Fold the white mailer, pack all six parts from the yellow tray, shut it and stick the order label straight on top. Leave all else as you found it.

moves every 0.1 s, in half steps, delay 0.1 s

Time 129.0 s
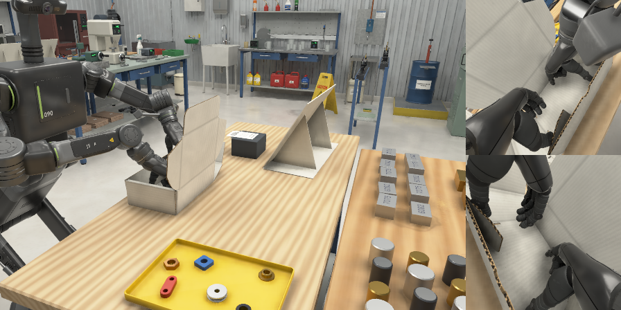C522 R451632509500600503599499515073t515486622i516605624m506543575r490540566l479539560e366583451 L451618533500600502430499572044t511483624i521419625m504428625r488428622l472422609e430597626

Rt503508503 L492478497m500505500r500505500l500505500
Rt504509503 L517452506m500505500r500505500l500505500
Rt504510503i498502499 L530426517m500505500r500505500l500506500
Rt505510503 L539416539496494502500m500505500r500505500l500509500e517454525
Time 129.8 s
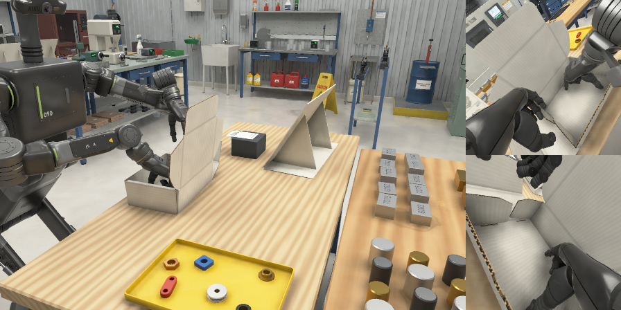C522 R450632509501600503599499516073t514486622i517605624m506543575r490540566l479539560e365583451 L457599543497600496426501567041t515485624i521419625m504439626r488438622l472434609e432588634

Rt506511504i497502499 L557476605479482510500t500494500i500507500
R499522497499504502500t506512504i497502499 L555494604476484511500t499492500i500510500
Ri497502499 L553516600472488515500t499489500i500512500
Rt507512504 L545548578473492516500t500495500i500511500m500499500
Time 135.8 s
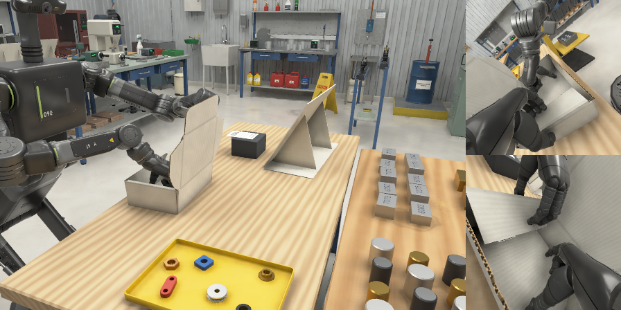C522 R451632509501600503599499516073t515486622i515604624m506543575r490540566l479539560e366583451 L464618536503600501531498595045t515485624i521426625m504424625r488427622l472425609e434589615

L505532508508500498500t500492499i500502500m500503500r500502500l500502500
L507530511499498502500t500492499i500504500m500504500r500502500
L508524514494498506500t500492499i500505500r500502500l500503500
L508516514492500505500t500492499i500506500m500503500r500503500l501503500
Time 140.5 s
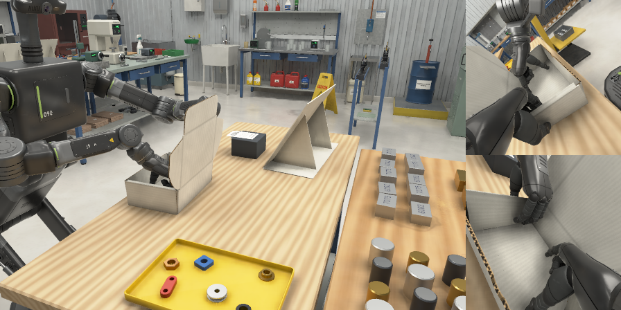C522 R451632509501600503599499515073t515486622i516604624m506543575r490540566l479539560e366583451 L465626540502600502531498595010t515465623i519441624m504440624r487439621l472441609e432593619

Ri500487503
hold
hold
hold
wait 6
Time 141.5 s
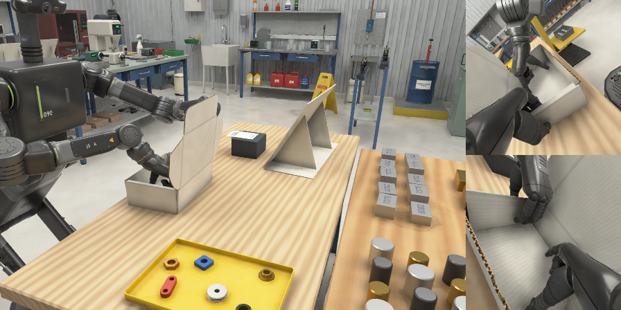C522 R451632509501600503599499515073t515486622i515604624m506543575r490540566l479539560e366583451 L465626540502600502531498595010t515465623i518441624m504440624r488440621l472441609e432593619

hold
hold
Ri500487503 Lt503478492l501501500
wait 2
L504500498
R495528497t503514504i500484504
R495500497t501512502i500487502 L505498496
R494464498t501507502i500489502 L503496495
R494428506497494501500t500504501 L503494495498502499500
R492400516497486498500t499503500i500496500e511446493 L498494496t502476491i501520492m500509497r500502500l500503499
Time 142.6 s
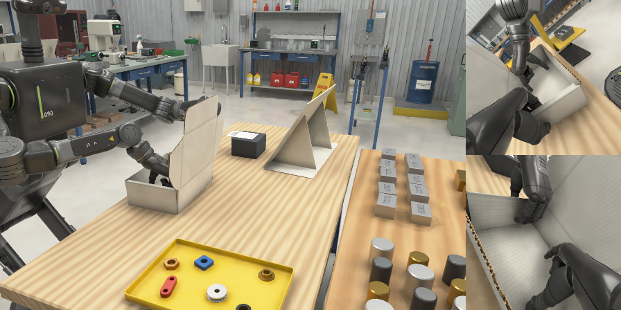C522 R450628509499600503599500515059t516494625i515594626m506543575r490540566l479539560e366580450 L467625539502600502531498595010t515465623i518441624m504441624r488440620l472442609e433592618

R483400527492474497500t500505500 L496494500
R479412534489466498500t500505500i500497499
R482434540488462497500t500504500i500497496 Lt503476491i504521490m501508496r500502500l501501500
R489450543489462495500t500504500i500495493
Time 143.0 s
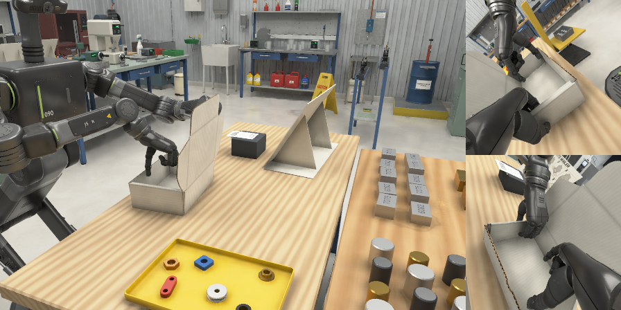C522 R447611514501600497595500533052t515499625i515590625m506543575r490540566l479539560e369571450 L466625539502600501532498595008t514465623i516442624m503442624r488442621l472444608e433592618

R491470540490462494500t500504499i500496492 Lt503476491i503522490m501509496r500502500
R494482536491462492500t500504498i500496492 Lt502477491r500503499
R493492533493462493500t500505494i500496492
R495496535493462493500t499505493i500496493 Lt500477490i497518491
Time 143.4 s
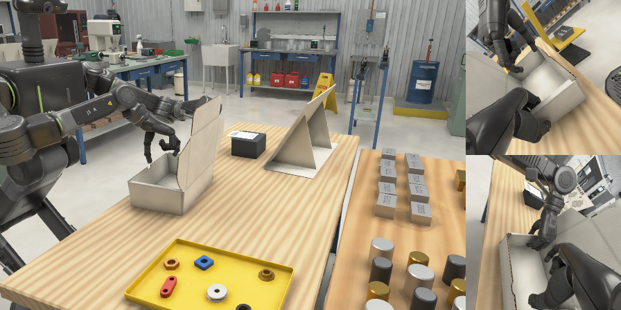C522 R445606520506599492585499553045t515504624i515584616m506543575r490540566l479539560e370569451 L467625539502600501532498595005t516463623i523444624m504443624r487443621l473444609e433592618

R496498536492464490500t499504493i500496494 Li497516492
R495502537492462490500t500505492i501495497 Li499518491
R496504540492462490500t501505492i501495498 Lt501477491i501520491
R497504538491462492500t501504493e515500514 Li496517492
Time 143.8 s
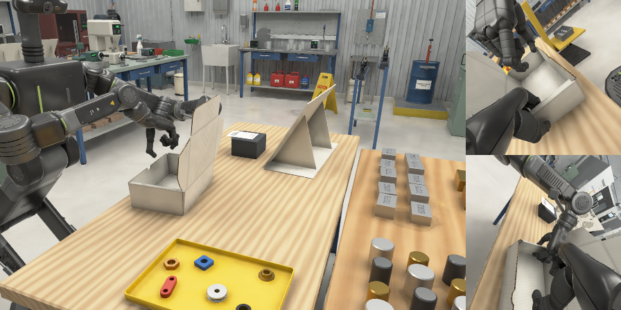C522 R444606526516598489566498575033t515511613i516577608m506543575r490540566l479539560e373569454 L466625539502600501532498595004t516463623i526445624m504444623r487444620l473444609e433592618

R499504539492462490500t501504495i501495500e516498515 Lt500476490i494513494
R499504539494462491500t500504497i500495500 Lt502476490i498516492r501503499
R500508538494462491500t500505498i500495500
R501510539493464493500t500505499i500495500
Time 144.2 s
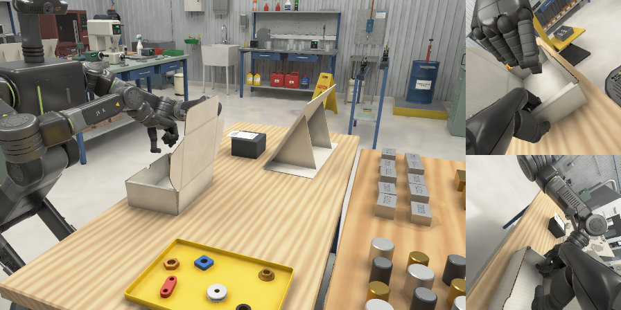C522 R444607533525596489544499590025t516517607i517571607m506543575r490540566l479539560e376569457 L466625539502600501532498595004t514463623i524445624m504444623r488444620l473444609e433592618

R505516548494476494500t501505500i501495500 Li495515493m500506497l501501500
R510520556498488496500t501504500i501495500
R508516543i501495500
Rt500504500i500495500 Lt503475490i498519491m501508497
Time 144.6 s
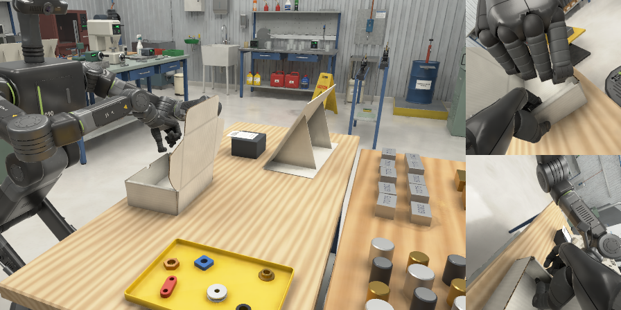C522 R445611540529595489531501595017t516522606i518565608m506543575r490540566l479539560e380571462 L466625539502600501532498595004t514463623i521445624m504444623r488444620l473444609e433592618

R499500502500500500500t500504500i500495500
Rt501504500i501495500
R497498498t501505500
Rt500505500i500497500
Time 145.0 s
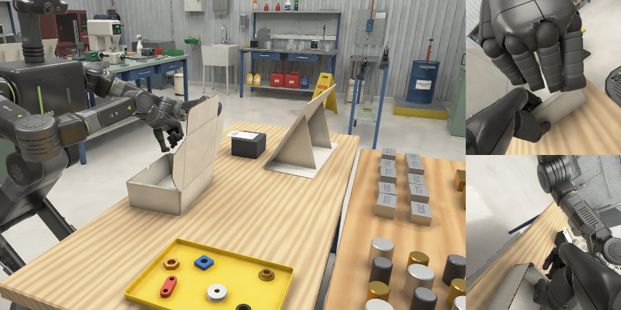C522 R446612543529595489530501595008t517528606i519559608m506543575r490540566l479539560e381572463 L466625539502600501532498595004t515464624i523445624m504445624r488444620l474444609e433592618

Rt500505500
Rt500504500 L494496501
Rt500504500
Rt500504500 L494496501
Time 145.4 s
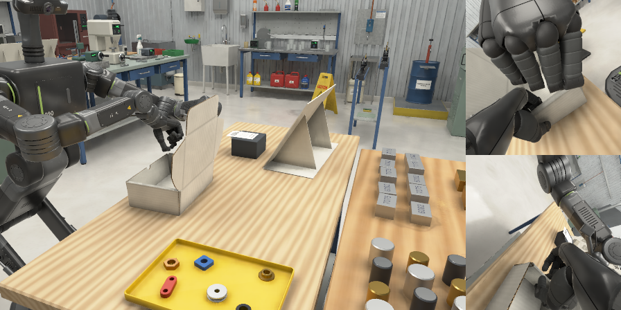C522 R446612543529595489530501595001t517533607i518557608m506543575r490540566l479539560e381571463 L466625539502600501532498595004t515464624i523445624m504445624r488444620l474444609e433593618

Rt501503498i501496498m500501499l500500499
Rt500499500i500499500m500501500
Rt500500499i500499500
R498502499t500501501i500503501 Lt503478491i497515493m500506497
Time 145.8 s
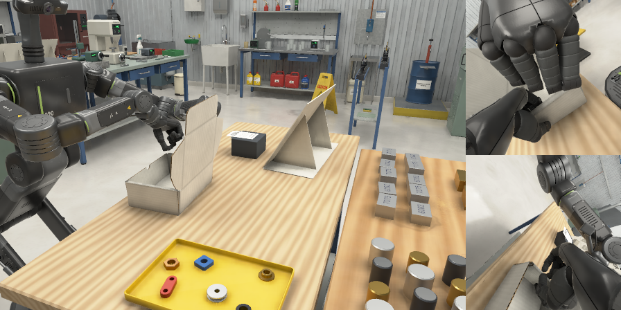C522 R446612543529595489530501595000t518535606i519555607m506544574r490540566l479539559e381571463 L466625539502600501532498595004t515464624i523445624m504445624r488444620l474444609e433593619

R500512493500498500500i500501500 Lt502483494i497512495m500504498r500501500
R502522489i500501500 Lt502487496i497510496m500503499
R501526491500498500500 L497500501t501489497i497509497m501502500
R499524497 L498502499t501491497i499507497r500501500
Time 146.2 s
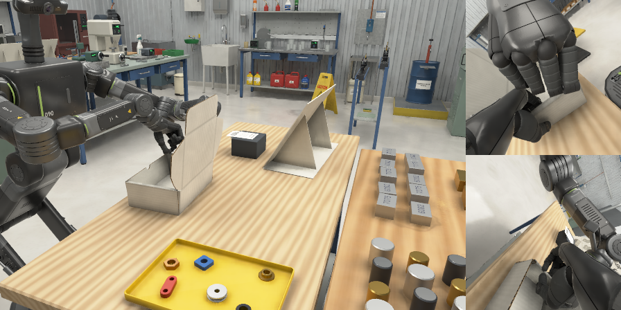C522 R446615541529595490529501596000t518537607i519557608m506544574r490540566l479539559e380574463 L466625539502600501532498595005t515464624i521445625m504444625r488444621l474444609e433593619

R497524498 L497504501t502492498i499506498m500501500l499499500
R497524498 L497504501t502493498m500501499
R496532495 L498506499
R494538494 L498508499t502494498
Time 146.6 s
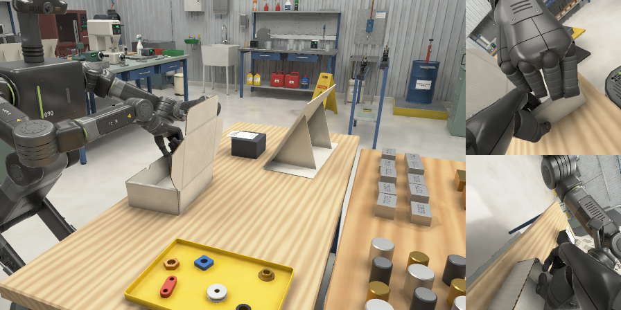C522 R447617542531595491529500596000t518537607i519555604m506544574r490540566l479539559e380575463 L466625539503600501532498595006t514464624i521444625m504444625r488444621l473444609e432593619

R494540494i499502505 Li500506498
R494538494i499503506 Lm500501500
L500502500i500505498
Ri498505507 Lt502494499
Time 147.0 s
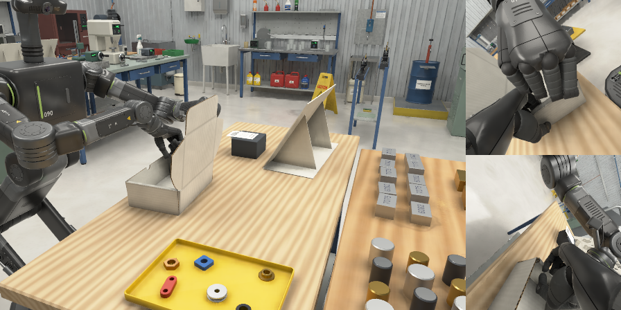C522 R447618542531595492529498596000t518537607i519554603m506544574r490540566l479539559e379576463 L466626539503600501532498595006t515465624i521444625m504444625r488444621l473443609e432593618

R493536493i498505508
Ri498506508
Ri498506509
R494530491i498507509 Lt501496499i500503499
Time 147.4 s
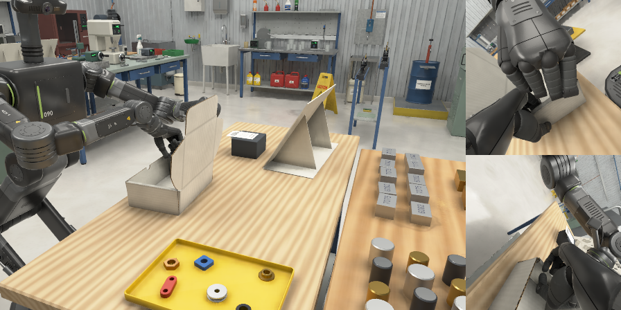C522 R447618542531595492529498596000t518537607i519554605m506544574r490540566l479539559e379576463 L466626539503600501532498595006t515465624i521444625m504444625r488444621l473443609e432593618

R489500484i498506508e496484491 Lt500499500i500501500m500501500r500501500
R487468473495502504500t500496500i498511508 L500500500t500501500i500499500m500499500r500499500l500499500
R483448459500514507500t499491500i497516504 L500494500t500501500i500499500m500498500r500498500l500498500
R481434452507526511500t499486500i498516499 L498484499t500502500i500498500m500497500r500497500l500497500
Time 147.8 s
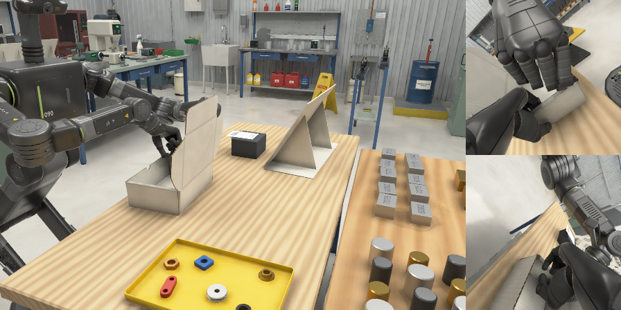C522 R445613537528596491532500595006t518533607i517566614m506544574r490540566l479539559e377572459 L466626539502600501532498595009t515467625i521443625m504443625r488443621l473443609e432593618

R473444442511534516500t499484501i499513495 L498466499t500502500i500497500m500497500r500497500l500497500
R468452435513536517500t499488502i500508496 L498452499500498500500t500506500i500493500m500493500r500493500l500492500
R467462429513536517500t499491501 L500442496t500510500i500488500m500488500r500491500l499488500
R466466426513536517500 L503434495t500510499i500488500m500489500r500490500l500490500
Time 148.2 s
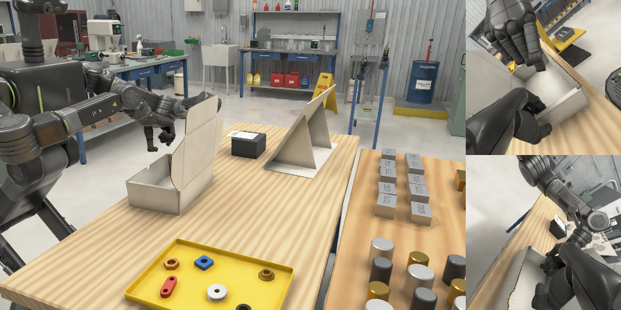C522 R439603526515599493553497584029t516517608i516579609m506544574r490540566l479539559e371568451 L466618539502600501531498595023t515473625i521436625m504435625r488436621l473434609e434590618

R467468425513538517500e451480457 L502426501r500491500l500491500
R465470424512538519500 L500426507500496500500t500503500
R465472424511538516500 L495438516500488500500e509472520
R464474423510538514500 L493454522500480500500
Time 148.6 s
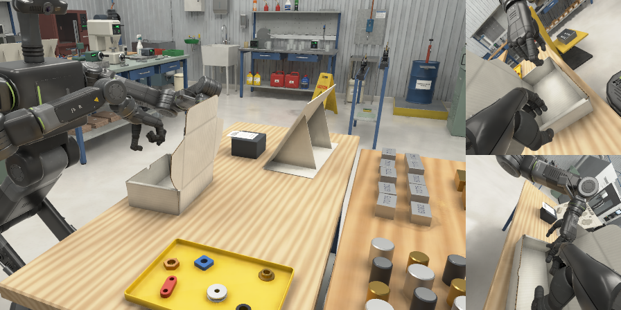C522 R433597512503600500573498568032t516515608i516580609m506544574r490540566l479539559e361565443 L467605540502600501528498596036t515479624i521428625m504428625r488427621l473425609e436584618

R457476414506540509500 L493466526500476500500
R452480403502542504500 L492472528500474500500
R448484399499542502500 L491476530500474500500
R448488399499542502500e408486466 L490476534500472500500
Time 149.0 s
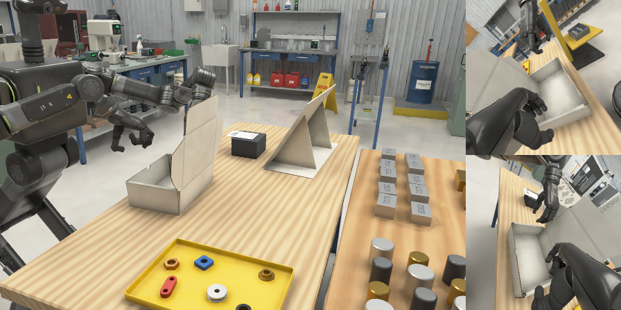C522 R425593495499600503589499545032t516515608i516580609m506544574r490540566l479539559e345563435 L465599545502600501511498599036t515479624i521428625m504428625r488427621l473425609e435583626

R448490399500542500500 L489476536500472500500
R448488399500542500500 L488476537499472502500
R447490400499542502500 L489476536499474502500
R448490399499544502500 L490474534500474500500
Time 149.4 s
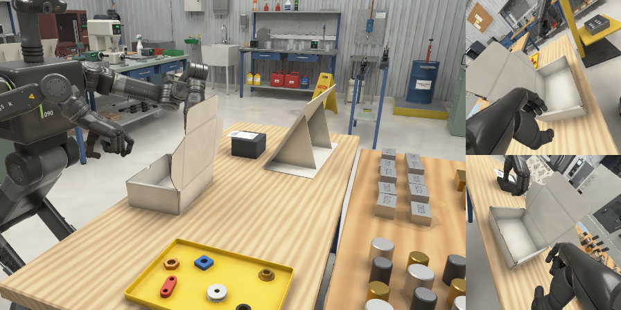C522 R417591475500600503598499517032t516515608i516580609m506544574r490540566l479539559e327561430 L463595551501600501492499600036t515479624i521428625m504428625r488427621l473425609e434582635

R448490399500544500500 L488472530500474500500
R447490397500542500500 L485468528500474500500t500503500i500497500m500496500r500497500l500497500
R445488399499542502500 L482460529502476501500t500507500i500493500m500493500r500493500l500493500
R445490399499542502500 L478446531502480501500
